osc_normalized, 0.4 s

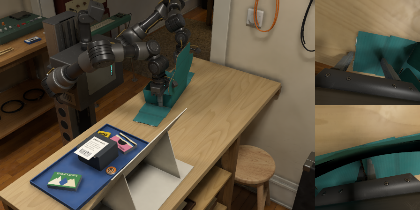R 522 -11 865, 6 1 -100, 19 -98 0, 2. L 436 309 865, 1 -5 -100, 20 -98 5, 80. Base. Camera 1380 -1246 1879, -48 67 -56, 82 57 -1

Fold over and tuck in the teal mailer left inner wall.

[0.000, 0.000, 0.000, 0.000, 0.000, 0.000, 0.99, 0.004, -0.023, -0.011, 0.000, 0.000, 0.000, -0.46, 0.000, 0.000, 0.000]
